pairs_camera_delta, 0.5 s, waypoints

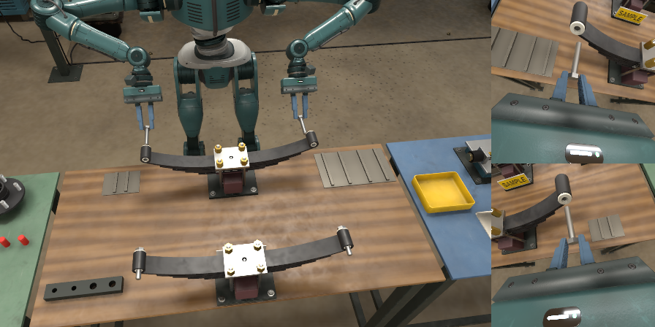R -310 -118 1169, 8 99 11, -99 9 -9, 21. L 179 -159 1224, 7 99 9, -99 8 -8, 21. Base. Camera 1004, 1 -64 -77

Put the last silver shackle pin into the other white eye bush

R: position x=+8 y=+6 z=+10 rotation rx=+0.0 ry=+0.0 rz=-0.2 grip=-20 | L: grip=-21 | base forward=+0 left=+0 turn_left=+0.0
